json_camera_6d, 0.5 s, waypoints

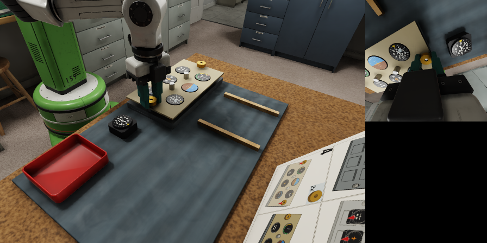R -83 -57 605, -4 75 66, -75 41 -52, 28. Camera 421, 4 -75 -66
{"arm": {"position": [-0.083, -0.057, 0.605], "rotation": [0.662, 0.514, -0.546, -0.748, 0.415, -0.518], "gripper": 0.028}}

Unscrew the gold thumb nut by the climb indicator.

{"arm": {"position": [-0.083, -0.057, 0.605], "rotation": [0.873, 0.346, -0.343, -0.486, 0.561, -0.670], "gripper": 0.018}}
